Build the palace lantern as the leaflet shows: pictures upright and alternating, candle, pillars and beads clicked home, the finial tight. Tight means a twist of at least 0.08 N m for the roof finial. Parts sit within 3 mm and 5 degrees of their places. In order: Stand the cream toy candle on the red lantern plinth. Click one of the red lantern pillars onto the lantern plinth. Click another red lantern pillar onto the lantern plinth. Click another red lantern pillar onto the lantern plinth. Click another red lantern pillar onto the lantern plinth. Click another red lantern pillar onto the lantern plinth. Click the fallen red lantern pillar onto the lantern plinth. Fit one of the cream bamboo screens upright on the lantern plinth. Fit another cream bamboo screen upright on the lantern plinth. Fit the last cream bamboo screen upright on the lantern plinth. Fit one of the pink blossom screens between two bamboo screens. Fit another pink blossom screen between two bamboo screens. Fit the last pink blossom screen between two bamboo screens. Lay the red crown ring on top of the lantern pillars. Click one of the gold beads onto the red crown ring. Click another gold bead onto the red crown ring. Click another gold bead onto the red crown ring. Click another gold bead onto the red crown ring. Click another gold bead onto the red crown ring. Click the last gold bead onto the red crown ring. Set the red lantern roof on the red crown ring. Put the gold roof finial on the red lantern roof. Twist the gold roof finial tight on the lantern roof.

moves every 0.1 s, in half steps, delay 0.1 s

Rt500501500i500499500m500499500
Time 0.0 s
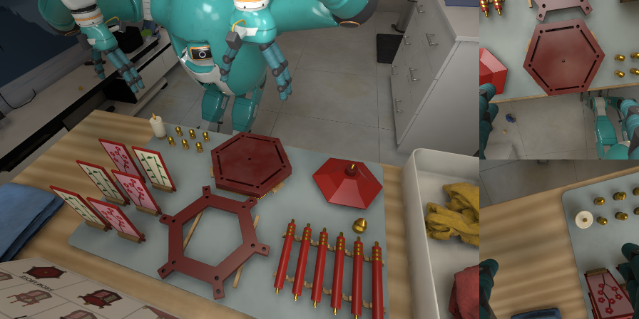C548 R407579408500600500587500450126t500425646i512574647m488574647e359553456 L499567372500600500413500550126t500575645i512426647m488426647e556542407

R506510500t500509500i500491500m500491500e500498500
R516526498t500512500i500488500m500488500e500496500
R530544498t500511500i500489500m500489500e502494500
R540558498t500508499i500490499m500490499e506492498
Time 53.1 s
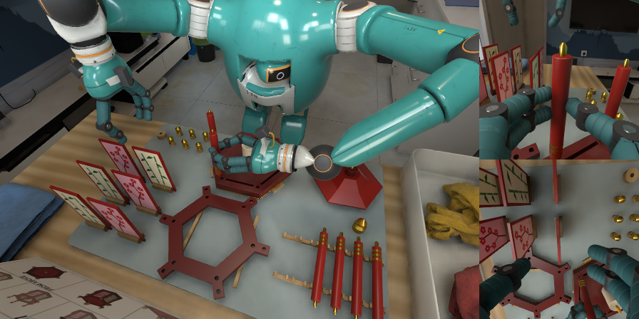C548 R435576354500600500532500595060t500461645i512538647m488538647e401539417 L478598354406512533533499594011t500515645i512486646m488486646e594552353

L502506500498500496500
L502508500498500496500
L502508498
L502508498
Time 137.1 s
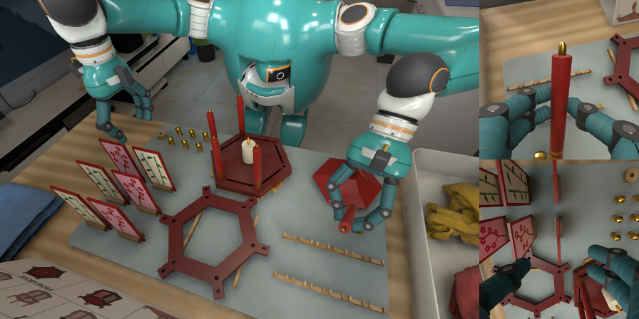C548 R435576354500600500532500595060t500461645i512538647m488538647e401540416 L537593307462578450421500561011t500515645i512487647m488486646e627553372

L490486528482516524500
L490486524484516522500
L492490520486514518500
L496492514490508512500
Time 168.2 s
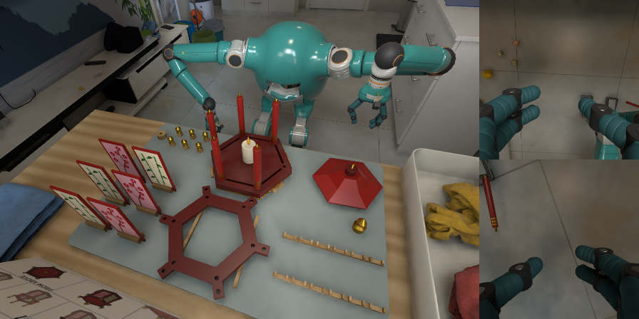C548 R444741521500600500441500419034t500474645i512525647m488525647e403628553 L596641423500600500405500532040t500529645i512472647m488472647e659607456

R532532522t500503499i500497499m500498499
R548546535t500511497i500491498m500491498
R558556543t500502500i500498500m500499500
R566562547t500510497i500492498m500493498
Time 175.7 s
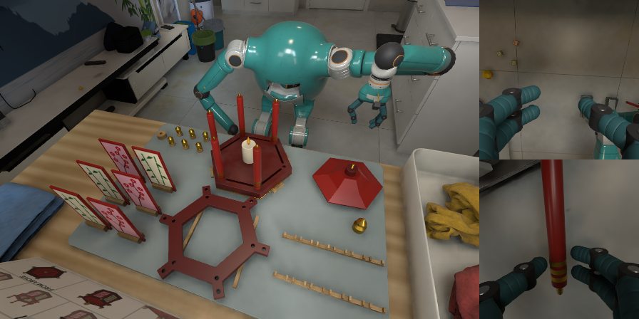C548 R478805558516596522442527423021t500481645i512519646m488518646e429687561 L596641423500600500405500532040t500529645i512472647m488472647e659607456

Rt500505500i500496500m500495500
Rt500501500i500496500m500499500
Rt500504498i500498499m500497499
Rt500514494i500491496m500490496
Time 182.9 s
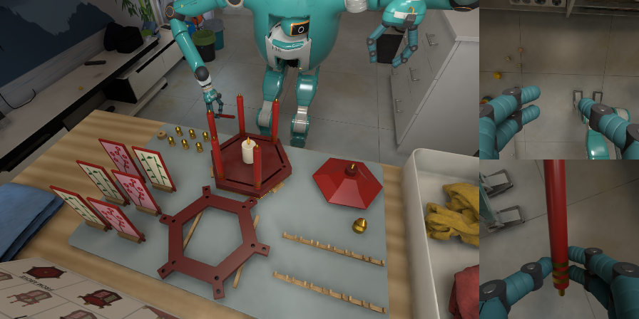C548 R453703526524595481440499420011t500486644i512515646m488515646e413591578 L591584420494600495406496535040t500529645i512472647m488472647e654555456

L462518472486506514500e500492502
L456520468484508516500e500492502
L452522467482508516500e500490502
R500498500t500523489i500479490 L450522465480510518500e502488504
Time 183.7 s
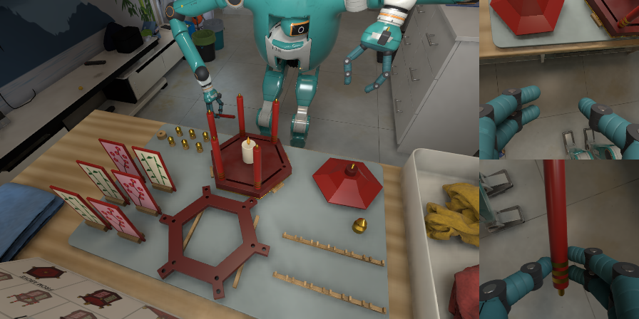C548 R453703526524595481440499420011t500486645i512515646m488514646e413591578 L571592405469591473415485550040t500529645i512472647m488472647e654551456

L452512467472518524500e506488508
L454508472472518524500e506488508
L456508478472518526500e506488510
L460506484472520526500e508492510
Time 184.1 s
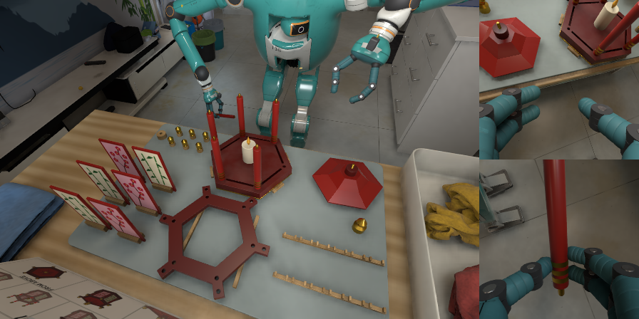C548 R453703526524595481440500420011t500486645i512515646m488514646e413591578 L559595398447575461426482565040t500529645i512472647m488472647e655548458

L464500488470520526500e508492510
L470498494470520526500e506490510
L474498500472520524500
L480492506474520524500e506494510
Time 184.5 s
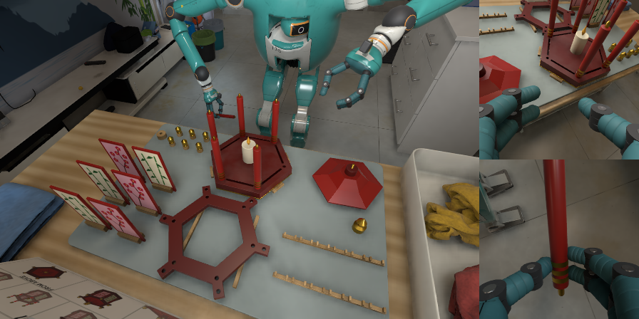C548 R453703526524595481440499420011t500486645i512515646m488514646e413591578 L553594396431558456439485577040t500529645i512472647m488472647e656547459

L486492512476518524500e506490510
L488486516476516526500
L492488522478516524500e506496508
L498490522480516522500
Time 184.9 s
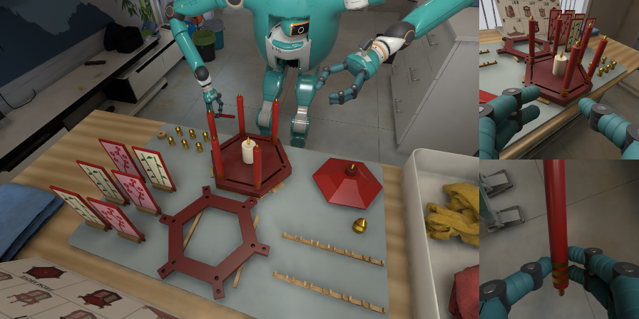C548 R453703526524595481440499420011t500486645i512515646m488514646e413591578 L549592400415534459453491588040t500529645i512472647m488472647e658546462

L500484522480514522500e504494506
L504488522484512520500
L508488520486510520500e504496506
L510492520488508516500
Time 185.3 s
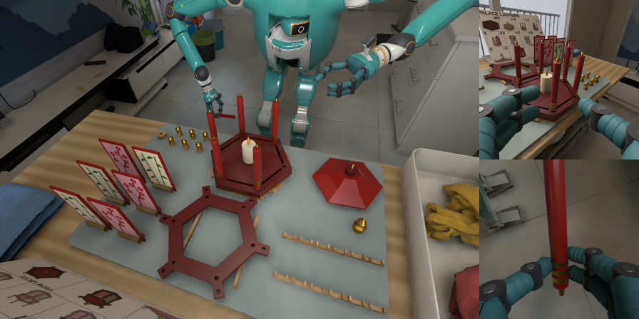C548 R453703526524595481440499420011t500486645i512515646m488514646e413591578 L550588404409517463462495592040t500529645i512472647m488472647e659545463

L508490518488506514500
L508492516490506512500e500498502
L508494514492506510500
L504494510494504508500
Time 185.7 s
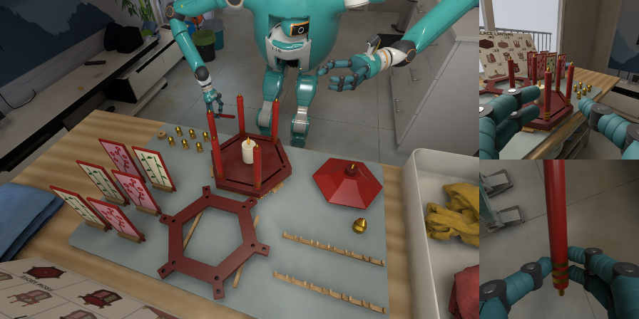C548 R453703526524595481440499420011t500486645i512515646m488514646e413591578 L552586408406504467467500594040t500529645i512472647m488472647e660545464

L504498506
hold
L500498502500500502500
hold
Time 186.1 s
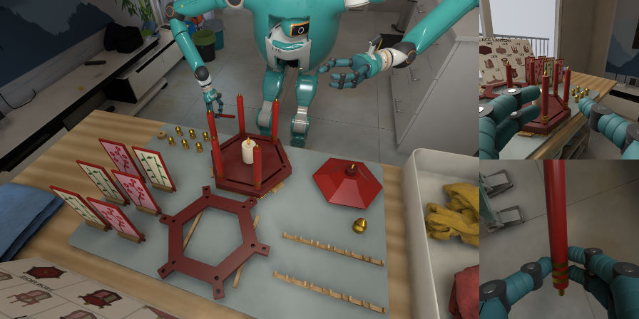C548 R453703526524595481440499420011t500486645i512515646m488514646e413591578 L552586409405502467467500595040t500529645i512472647m488472647e660545464

L500500500
hold
R504492490498502496500
R508476476494502492500
R514456458490502488500
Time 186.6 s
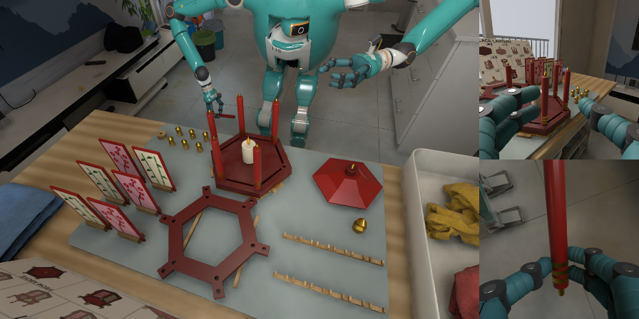C548 R453703525525595480439500420011t500486645i512515646m488514646e413590578 L552585409405501467467500595040t500529645i512472647m488472647e660546464

R517440440486502484500
R523432430484502482500
R525430428482504480500
R525430428482504478500
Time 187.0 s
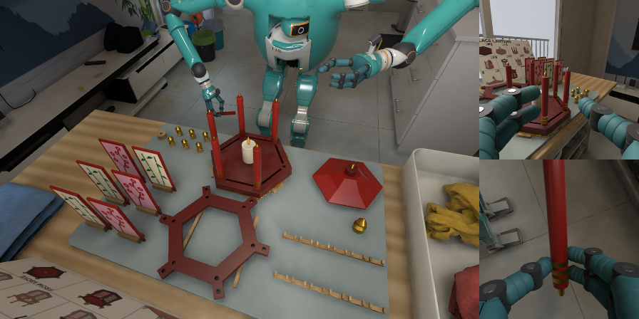C548 R458689511536588470438499422011t500486645i512514646m488514646e410583573 L552585409405501467467500595040t500529645i512472647m488472647e660546464

R523430428482502480500
R523432430482502480500
R525430430482504480500
R525430428482504480500
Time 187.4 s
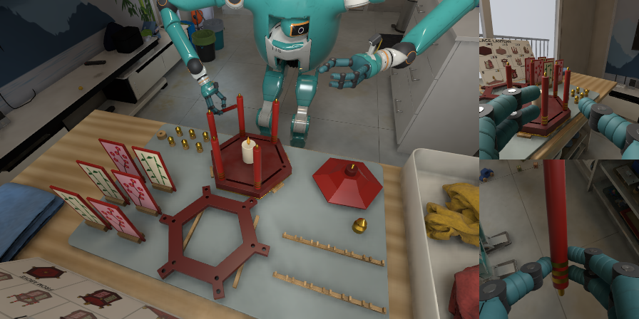C548 R463676498546579459436498423011t500486645i512514646m488514646e409578569 L552585409405501467467500595040t500529645i512472647m488472647e660546464

R525430426482504478500
R525432428482504478500
R525432430482502480500
R527430430482502480500
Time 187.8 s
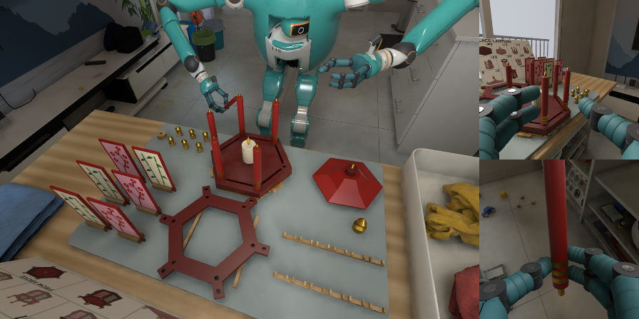C548 R468660482556565448434497425011t500486645i512514646m488514646e409580568 L552585409405501467467500595040t500529645i512472647m488472647e660546464

R527430430482504480500
R533434432484504480500
R545442434486504484500
R557450435488502486500
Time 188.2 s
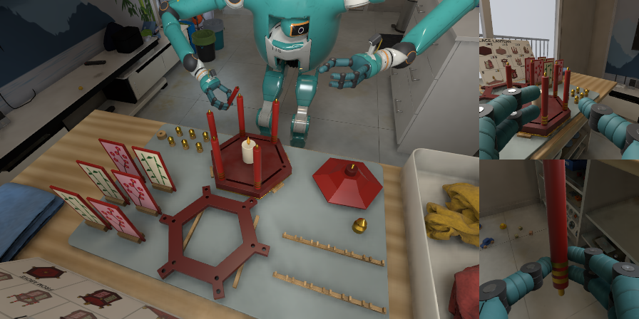C548 R476643465563548439431498427011t500486645i512514646m488514646e410589562 L552585409405501467467500595040t500529645i512472647m488472647e660546464

R567454435488502488500
R563462441490502488500
R552468453492502490500
R544474462494502492500e505496446
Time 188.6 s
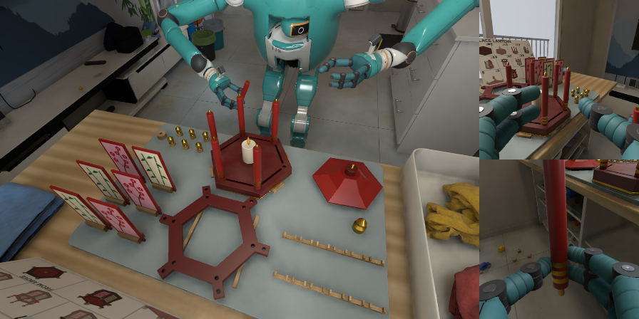C548 R489634451566537435430498428011t500486645i512514646m488514646e410589546 L552585409405501467467500595040t500529645i512472647m488472647e660546464

R544470462492500494500
R555466451492502492500
R563462441492504490500
R565458435490504488500
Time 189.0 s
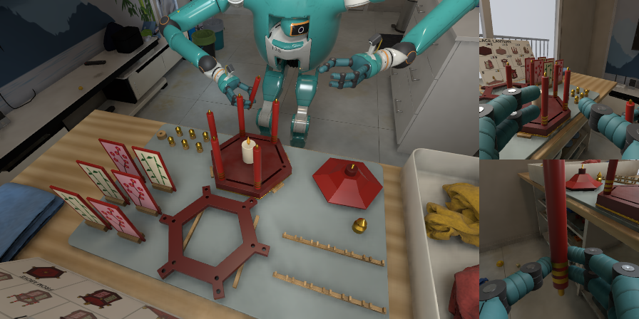C548 R501627442568529432430498429011t500486645i512514646m488514646e417603539 L552585409405501467467500595040t500529645i512472647m488472647e660545464

R567456435488502488500
R569456435488502488500
R567458435490502488500
R567458435490502488500
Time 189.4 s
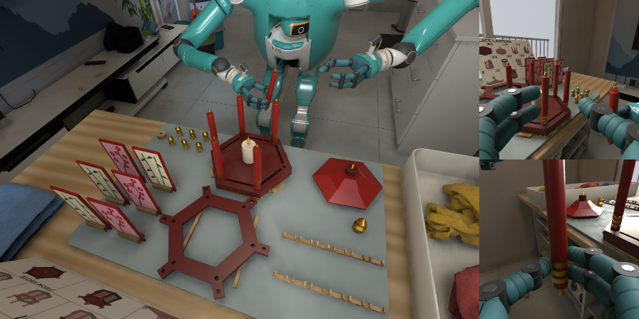C548 R516617428569517430429499430011t500486645i512514645m488514646e431617525 L552585409405501467467500595040t500529645i512472647m488472647e660545464

R567456437490504488500
R571456439488504488500
R569458441488502488500
R559462447492502490500e563506447
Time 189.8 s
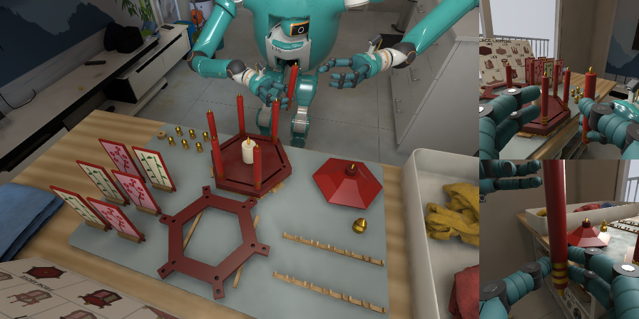C548 R531608414569506428427500431011t500486645i512514645m488514646e447623512 L552585409405501467467500595040t500529645i512472647m488472647e660545464

R550470457494502492500
R534480472494502494500
R518488484
R506494494
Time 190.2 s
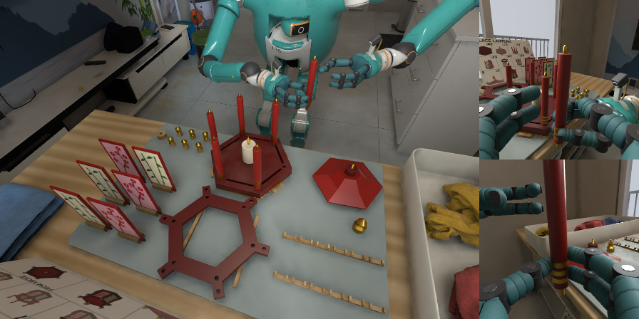C548 R540602406568498427427501432011t500486645i512514645m488514646e456623505 L552585409405501467467500595040t500529645i512472647m488472647e660545464

hold
Rt500523489i500480491m500478489
hold
L498500500t500495500i500506500m500505500
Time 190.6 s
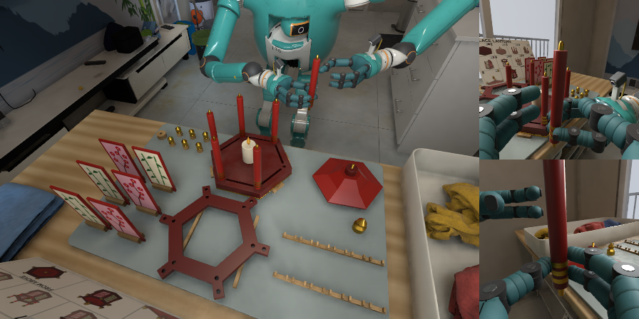C548 R540602406568498427427500432011t500486645i512514645m488514646e456623505 L552585409405501467467500595040t500529645i512472647m488472647e660545464

L494500498
L486502496m500505500
L480502492t500497499i500503499m500503499
L476500490t500490497i500508497m500508497
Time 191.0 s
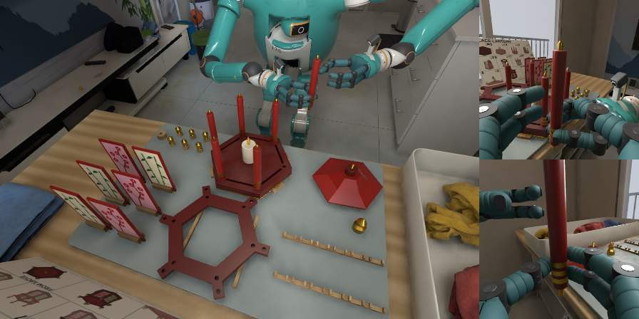C548 R540602406568498427427500432011t500486645i512514645m488514646e456623505 L550586408405501467467500595030t500525645i512478647m488477647e658545462

L474500490t500497499i500504499m500503499
L472500490t500493499i500506499m500506499
L476500490t500504502i500496502m500497502
L480500492
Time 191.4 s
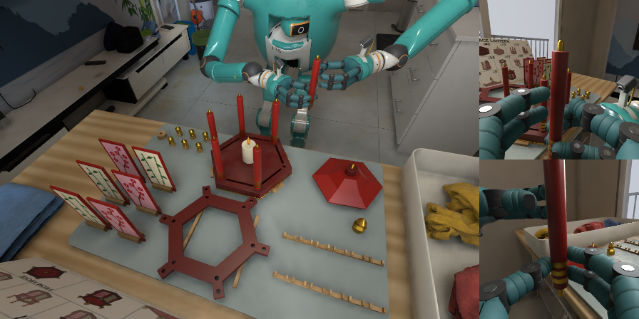C548 R540602406568498427427500432011t500486645i512514645m488514646e456623505 L545586406405501468468500595019t500519644i512483645m488481645e655546458

L488500496
L494500498i500498500
hold
hold
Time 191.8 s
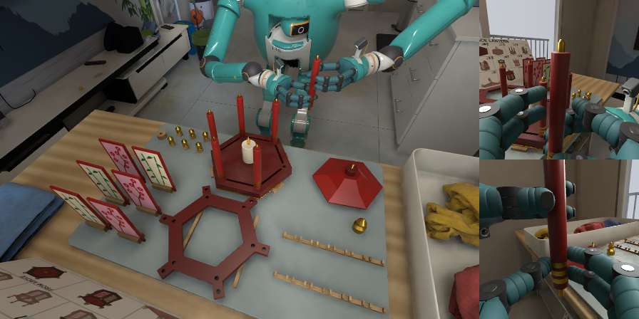C548 R540602406568498427427501432011t500486645i512514645m488514646e456623505 L542586405405501467467500595026t500522645i512479647m488479647e652546456

hold
Lt500495500i500505500m500505500
hold
Lt500495500i500505500m500506500
Lt500495500i500505500m500506500
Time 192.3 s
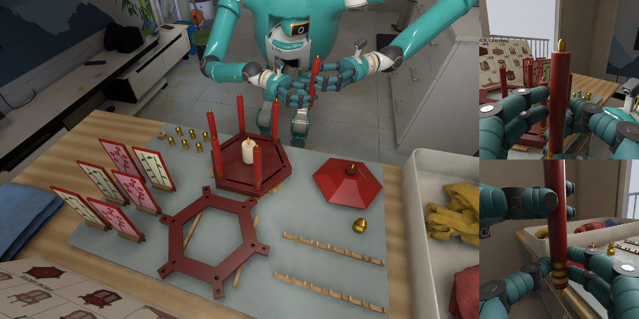C548 R540602406568498427427500432011t500486645i512514645m488514646e456623505 L542586405405501467467500595019t500518645i512482647m488482647e652546456

Lt500495500i500505500m500506500
Lt500501500i500502500m500501500
Lt500490496i500508497m500509496
Lt500479490i500515493m500516492
Lt500473485i500520490m500521489
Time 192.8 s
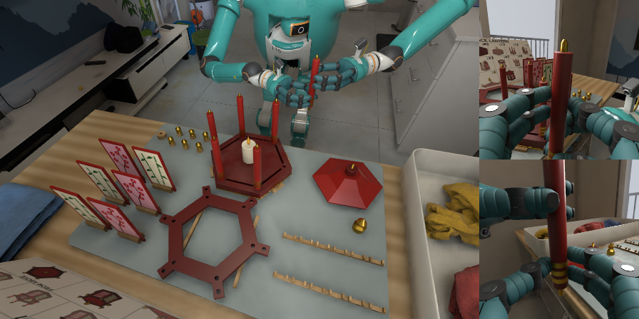C548 R540602406568498427427500432011t500485645i512514645m488514646e456623505 L542586405405501467467500595014t500517646i512485647m488485647e652546456

Lt500474486m500521490
Li500520491
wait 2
Rt500517492i500487494m500485493
Rt500505498i500496498m500495498
Rt500499500i500501500m500501500
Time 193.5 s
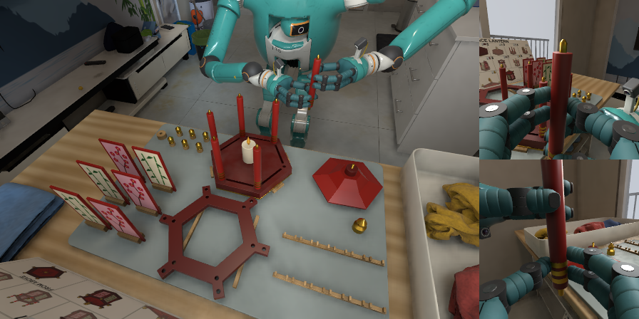C548 R540602406568498427427500432012t500485645i512514645m488514646e456623505 L542586405405501467467500595011t500514645i512486646m488486646e652546456

Rt500498500i500502500m500502500
Rt500497500i500503500m500503500
Rt500496500i500504500m500504500
Rt500491500i500509501m500509501
hold
